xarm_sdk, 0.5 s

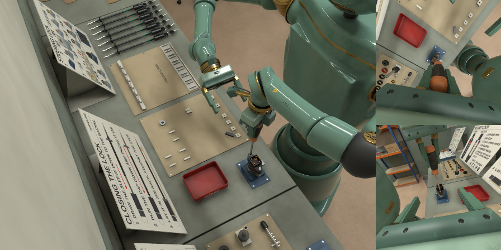R 386 -82 996, 2 94 -35, 100 -1 1, 95. L 386 60 1028, 0 -1 -100, -94 -34 1, 29. Base. Camera 793 515 1919, -22 -52 -82, -89 45 -5
right.set_servo_cartesian([386.3, -81.9, 996.3, 178.1, -69.7, 91.1])
right.set_gripper_position(737)
left.set_servo_cartesian([385.7, 59.9, 1028.4, 179.5, -0.7, -70.4])
left.set_gripper_position(223)
base.move(0.0, 0.0, 0.0)

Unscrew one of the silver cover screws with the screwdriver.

right.set_servo_cartesian([386.8, -81.7, 996.2, 178.2, -69.7, 91.0])
left.set_servo_cartesian([386.7, 62.7, 1025.2, 179.9, 0.1, -3.9])
left.set_gripper_position(0)
